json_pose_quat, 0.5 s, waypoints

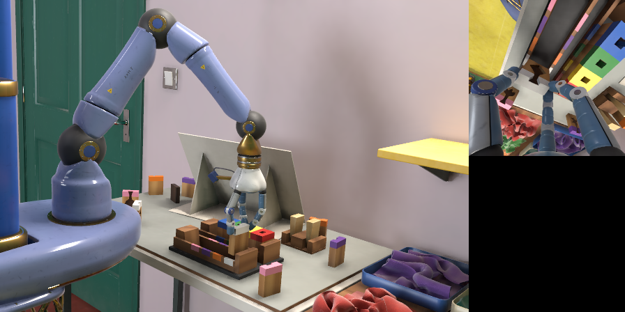R 368 -260 129, -1 -2 -100, 100 1 -1, 34, tips 0 -56 149, 7 7 147, -7 7 148. Base. Camera -635 -1109 574, 73 65 -20, 68 -74 6
{"arm": {"position": [0.368, -0.260, 0.129], "rotation": [0.003, 0.704, 0.710, -0.008], "gripper": 0.034, "thumb": [0.000, -0.056, 0.149], "index": [0.007, 0.007, 0.147], "middle": [-0.007, 0.007, 0.148]}, "base": [0.000, 0.000, 0.000]}

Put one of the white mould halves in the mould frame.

{"arm": {"position": [0.367, -0.265, 0.125], "rotation": [0.009, 0.704, 0.711, -0.009], "gripper": 0.020, "thumb": [0.000, -0.042, 0.149], "index": [0.003, -0.003, 0.144], "middle": [-0.005, -0.002, 0.145]}}
